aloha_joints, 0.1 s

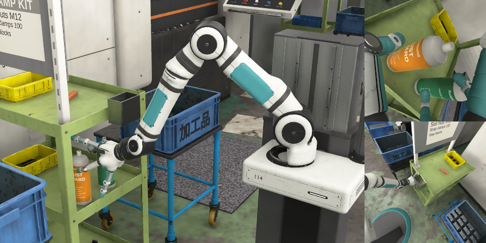R joints 65 40 114 31 -37 73, 268 -645 725, 5 -87 -49, -100 -7 3, 103, tips 0 -59 147, 112 -37 129, 35 48 147, -35 48 147, -113 -37 129. Torso joints 485. Camera 1400 523 1523, -76 -53 -37, -57 82 0
[1.140, 0.701, 1.991, 0.549, -0.654, 1.279, 0.65, 0.000, -0.059, 0.147, 0.112, -0.037, 0.129, 0.035, 0.048, 0.147, -0.035, 0.048, 0.147, -0.113, -0.037, 0.129, 0.485]

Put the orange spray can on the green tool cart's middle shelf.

[1.126, 0.680, 2.049, 0.526, -0.702, 1.320, 0.67, 0.000, -0.061, 0.147, 0.113, -0.037, 0.129, 0.035, 0.049, 0.147, -0.036, 0.049, 0.147, -0.113, -0.037, 0.129, 0.485]
